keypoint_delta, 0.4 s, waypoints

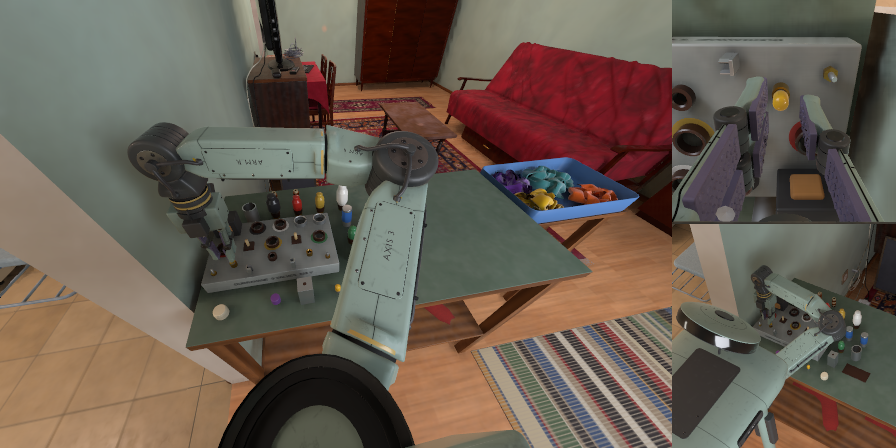R -262 413 318, 0 100 0, -98 0 -18, 23. Base. Camera 530, 0 71 70, 100 0 0

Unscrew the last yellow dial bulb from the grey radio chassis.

R501505509496500501504500503 B500500500
